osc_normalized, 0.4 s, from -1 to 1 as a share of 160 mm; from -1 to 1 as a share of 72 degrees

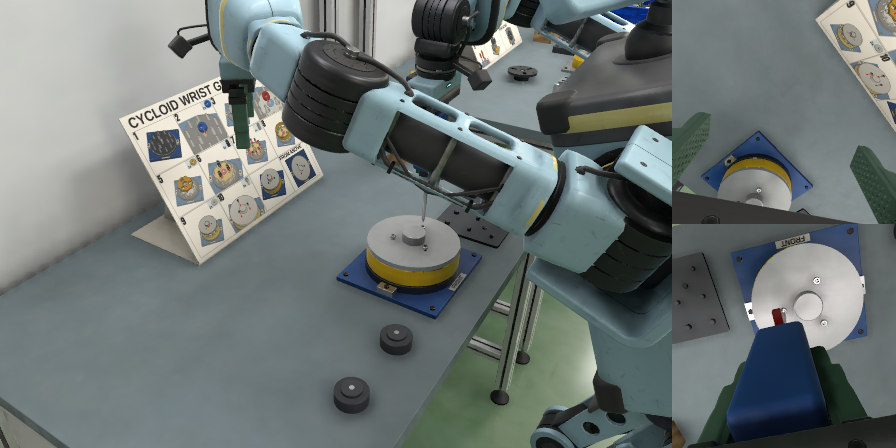R 391 -18 245, 0 0 -100, 0 100 0, 42. L 618 188 301, 0 0 -100, 60 -80 0, 110. Base. Camera 12 855 688, 46 -70 -54, -84 -54 0

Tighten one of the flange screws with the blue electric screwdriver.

[-0.001, 0.002, -0.019, 0.000, 0.000, 0.000, 0.42, 0.000, 0.000, 0.000, 0.000, 0.000, 0.000, -0.99, 0.000, 0.000, 0.000]
